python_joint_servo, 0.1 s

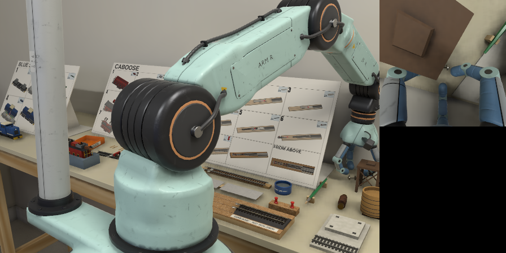R joints 11 60 59 4 59 -101, 634 -113 17, -3 5 -100, 4 100 5, 34, tips 0 -25 133, 22 12 133, -21 12 132. Torso joints 315. Base. Camera -391 -340 451, 76 59 -29, 61 -79 -2
arm.servo_j([0.190, 1.050, 1.028, 0.068, 1.025, -1.754])
arm.gripper.move(0.034)
arm.move_thumb(0.000, -0.025, 0.133)
arm.move_index(0.022, 0.012, 0.133)
arm.move_middle(-0.021, 0.012, 0.132)
torso.move(0.315)
base.move(0.000, 0.000, 0.000)

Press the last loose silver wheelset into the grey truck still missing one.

arm.servo_j([0.189, 1.065, 1.026, 0.068, 1.010, -1.755])
arm.move_thumb(0.000, -0.024, 0.132)
arm.move_middle(-0.021, 0.013, 0.132)
